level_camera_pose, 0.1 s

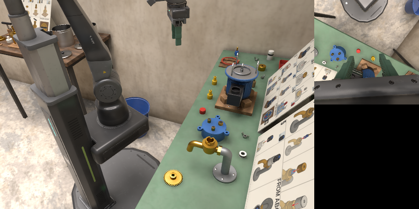R 52 368 874, 0 100 0, -14 0 99, 56. Base. Camera 1459, -4 61 79, 100 6 0
R513592468500600500486500599056 B500500500

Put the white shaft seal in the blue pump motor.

R513592469500600500486500599056 B524503458
